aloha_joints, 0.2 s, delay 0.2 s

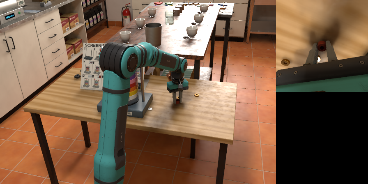R joints -10 11 108 0 61 -49, 714 114 24, 0 0 -100, -85 52 0, 23. Base. Camera -422 -681 876, 62 61 -49, 67 -74 -6
[-0.173, 0.192, 1.880, 0.002, 1.067, -0.850, 0.21, 0.000, 0.000, 0.000]

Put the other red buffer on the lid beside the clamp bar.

[-0.204, 0.109, 1.783, 0.002, 1.247, -0.818, 0.00, 0.000, 0.000, 0.000]
